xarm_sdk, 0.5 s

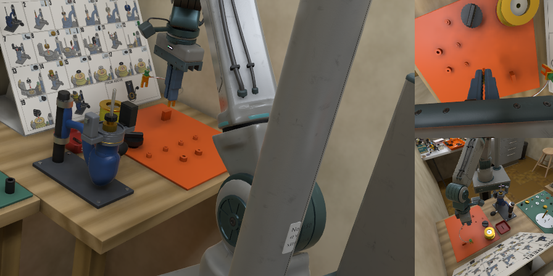R 586 -188 110, 1 0 -100, 100 7 1, 3. Camera -370 492 564, 69 -59 -42, -56 -80 19
arm.set_servo_cartesian([585.8, -188.5, 109.6, 179.7, 0.0, 94.2])
arm.set_gripper_position(26)

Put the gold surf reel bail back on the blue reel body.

arm.set_servo_cartesian([545.5, -123.1, 199.2, 180.2, -0.3, 72.1])
arm.set_gripper_position(3)
